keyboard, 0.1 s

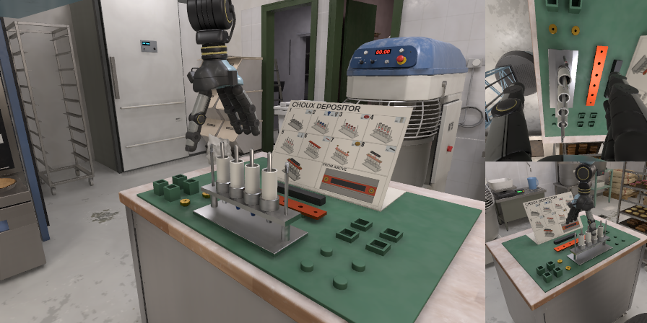R -56 146 742, 4 100 5, 72 -7 69, 152, tips 0 -92 177, 30 88 181, 0 90 178, -30 91 178. Camera 1277, -1 28 96, 100 2 0

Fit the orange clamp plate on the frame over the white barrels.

> d1 r3 x4 thumb 0 3 1 index 0 -4 1 middle 0 -4 1 ring 0 -3 1
